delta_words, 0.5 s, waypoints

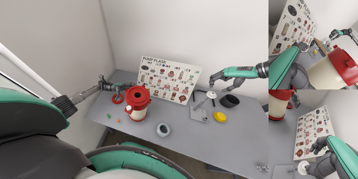R 418 360 288, 0 100 0, -71 0 71, 38, tips 15 20 124, 24 73 125, 6 73 125, -10 41 65, -21 39 59. L -55 491 350, 61 -1 -80, -80 1 -61, 96, tips 15 36 106, 21 -130 107, 4 -130 108, -13 -130 105, -30 -123 85. Base. Head 19 48. Camera 1345, -2 79 62, 100 2 0

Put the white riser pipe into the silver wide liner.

R right 26 down 22 away 6 cw 3 open 3t500499500i500502500m500502500r500500499l499500500 L right 0 tipaway 0t500500500i500500500m500500500r500500500l500498497 B500500500
